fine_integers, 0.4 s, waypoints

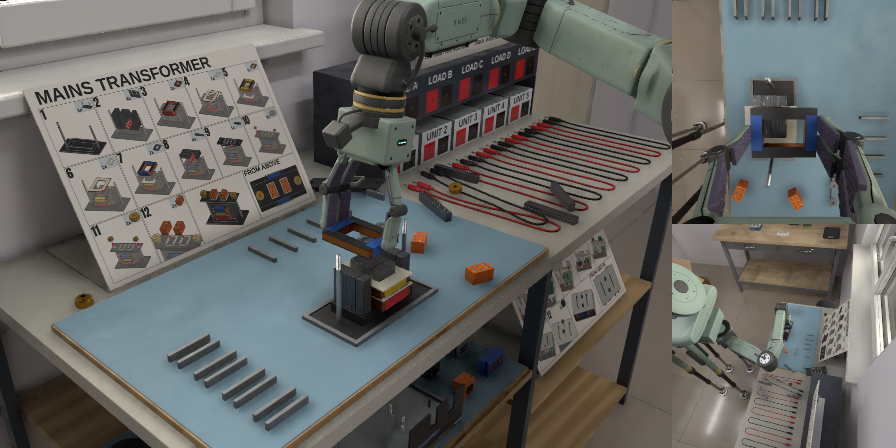R 586 228 122, 3 17 -98, 99 -13 1, 78. Base. Camera 168 894 512, 51 -74 -44, -83 -56 0
58643,22755,12202,-22781,-19927,-2091,7822,0,0,0

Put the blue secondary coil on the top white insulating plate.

56766,22990,10571,-22782,-19783,-1976,6880,3,15,1
